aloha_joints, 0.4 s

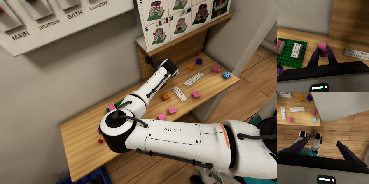R joints 117 52 -78 125 -57 106 -100, 299 -197 282, 0 0 -100, 0 -100 0, 128. L joints 81 59 -99 114 49 -75 90, 513 314 25, 44 21 -88, 42 -91 0, 30. Torso joints 287. Base. Camera 81 463 652, 56 -13 -82, -39 -91 -13
[1.416, 1.022, -1.720, 1.993, 0.859, -1.313, 1.562, 0.24, 2.038, 0.913, -1.364, 2.189, -0.986, 1.851, -1.748, 1.00, 0.287, 0.000, 0.000, 0.000]

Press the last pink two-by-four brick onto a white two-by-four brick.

[1.440, 1.046, -1.702, 2.020, 0.888, -1.333, 1.535, 0.00, 2.038, 0.912, -1.364, 2.190, -0.986, 1.851, -1.748, 1.00, 0.287, 0.000, 0.000, 0.000]
